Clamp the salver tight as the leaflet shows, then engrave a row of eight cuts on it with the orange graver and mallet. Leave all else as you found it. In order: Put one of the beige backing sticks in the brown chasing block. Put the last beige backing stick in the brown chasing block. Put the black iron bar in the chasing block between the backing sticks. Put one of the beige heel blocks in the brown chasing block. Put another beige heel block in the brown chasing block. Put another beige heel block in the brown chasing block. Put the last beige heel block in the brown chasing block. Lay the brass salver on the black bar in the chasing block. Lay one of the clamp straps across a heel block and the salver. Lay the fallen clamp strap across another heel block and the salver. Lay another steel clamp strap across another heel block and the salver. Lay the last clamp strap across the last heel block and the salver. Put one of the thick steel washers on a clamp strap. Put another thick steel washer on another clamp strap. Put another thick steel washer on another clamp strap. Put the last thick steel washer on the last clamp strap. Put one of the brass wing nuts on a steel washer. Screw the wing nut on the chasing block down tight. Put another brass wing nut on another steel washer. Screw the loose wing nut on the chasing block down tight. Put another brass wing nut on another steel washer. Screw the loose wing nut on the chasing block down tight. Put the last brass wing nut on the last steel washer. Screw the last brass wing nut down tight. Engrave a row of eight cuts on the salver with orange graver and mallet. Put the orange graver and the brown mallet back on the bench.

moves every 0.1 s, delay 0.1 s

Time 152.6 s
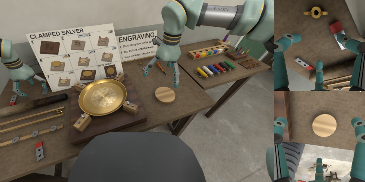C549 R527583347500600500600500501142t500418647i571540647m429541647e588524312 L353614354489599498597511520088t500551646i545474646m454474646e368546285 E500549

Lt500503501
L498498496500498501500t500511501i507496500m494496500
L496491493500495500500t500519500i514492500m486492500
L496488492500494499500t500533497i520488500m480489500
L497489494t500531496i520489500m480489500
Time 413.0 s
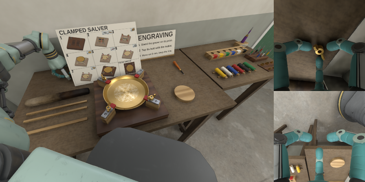C549 R620580278500600500402500522036t500474632i523513633m478513632e641545216 L386620384509600502535495593036t500526633i522487633m477487633e382551313 E516549

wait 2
Lt500496500i496503500m505502500
hold
Li496503500m505503500
Lt500497500i496503500m505503500
Lt500497500i496503500m504503500
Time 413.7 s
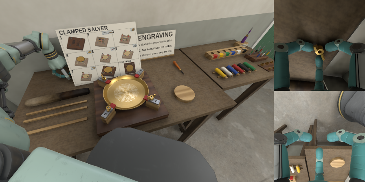C549 R620580278500600500402500522036t500474632i523513633m478513632e641545215 L386620384509600502535495593027t500522633i518489633m482490633e382552313 E516549

Lt500497500i495503500m505503500
Lt500496500i495502500m505503500
Lt500496500i495502500m505503500
Lt500496500i495503500m505503500
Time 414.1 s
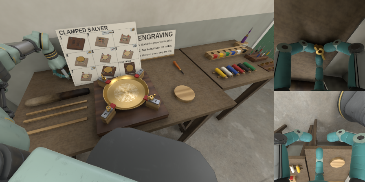C549 R620580278500600500402500522036t500474632i523513633m478513632e641545215 L386620384509600502535495593016t500518633i513492633m487493633e382552313 E516549

Lt500499499i498501498m502501498
Lt500497497i495503495m505503495
Lt500494495i492505492m509505492
Li491505493
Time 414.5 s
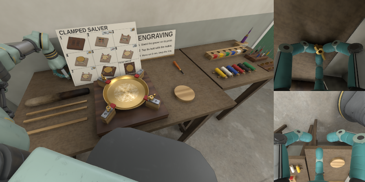C549 R620580278500600500402500522036t500474632i523513633m478513632e641545215 L386620384509600502535495593013t500517632i512493632m489493632e382552313 E516549

Li492505494
hold
hold
hold
hold
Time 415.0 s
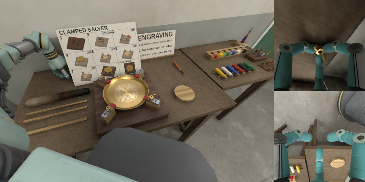C549 R620580278500600500402500522036t500474632i523513633m478513632e641545216 L386620384509600502535495593013t500517631i512493632m489494632e382552313 E516549

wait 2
L500496499
L500493499
L499487497
L498481495
L495473492
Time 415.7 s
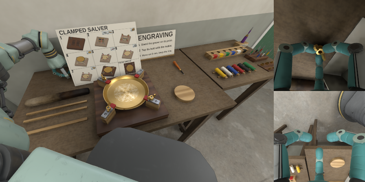C549 R620580278500600500402500522036t500474632i523513633m478513632e641545215 L385617384509600502535495593013t500517631i512493632m489494632e381550312 E516549

L493466489
L491463487
L492465487e493482492
L494474490
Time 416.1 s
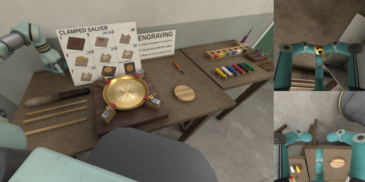C549 R620580278500600500402500522036t500474632i523513633m478513632e641545216 L383607380509600503535494593013t500517631i512493632m489494632e378545308 E516549

L497484494
hold
hold
hold
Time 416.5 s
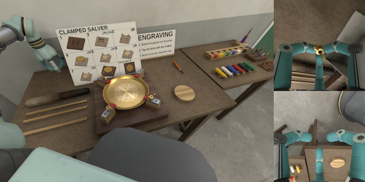C549 R620580278500600500402500522036t500474632i523513633m478513632e641545216 L382603379509600502535495593013t500517631i512493632m489494632e377543307 E516549

L500486491500497500500
L500473482500494500500
L501455468500490500500
L503446458500486501500
L512454449499483501500
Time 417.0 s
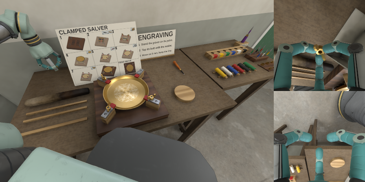C549 R620580278500600500402500522036t500474632i523513633m478513632e641545215 L382594373508600503528495596013t500517631i512493632m489494632e371540299 E516549

L525470448499482500500
L546486462499482500500
L565494482499482500500
L578497497498483500500
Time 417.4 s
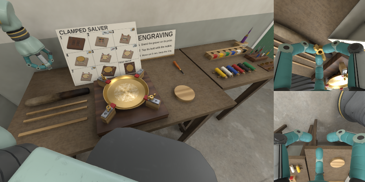C549 R620580279500600500402500522036t500474632i523513633m478513632e642545216 L392584359507600505508495599013t500517631i512493632m489494632e367541292 E516549

L584499504498483500500
L585499505499484500500
L585499504499483500500
L584499504500483499500e540488544
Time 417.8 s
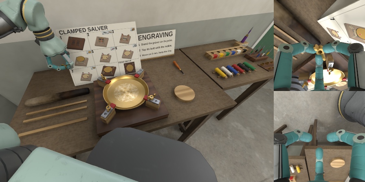C549 R620580279500600500402500522036t500474632i523513633m478513632e641545216 L419584360505600504489496599013t500517631i512493632m489494632e375537304 E516549

L584499505500483499500
L583499506500483499500
L584499506499483499500
L583499506499483499500
